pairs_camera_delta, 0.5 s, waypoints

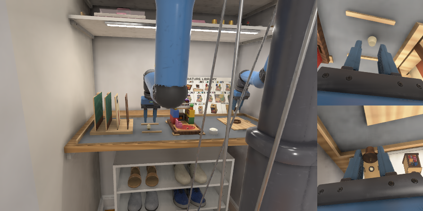R 523 15 1130, -6 88 46, -99 1 -14, 31. L -45 72 868, -6 92 39, -99 0 -15, 36. Base. Camera 328, 2 -98 -22

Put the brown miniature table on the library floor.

R: position x=-130 y=+15 z=-132 rotation rx=-0.1 ry=+0.0 rz=+0.0 grip=-4 | L: position x=+0 y=+0 z=+0 | base forward=+0 left=+0 turn_left=+0.0
